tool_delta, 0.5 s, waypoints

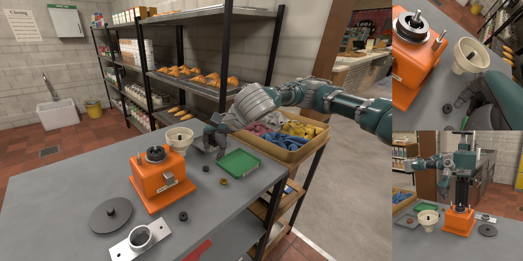R 51 336 462, -4 100 -3, -60 0 80, 16, tips 15 25 123, 16 69 124, 6 43 73, -10 41 65, -21 39 59. Base. Camera 467, 0 48 88, 100 1 0

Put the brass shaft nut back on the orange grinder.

R460473575500495500506t499496502i499505501m500500502r500500500l500500500 B500500500
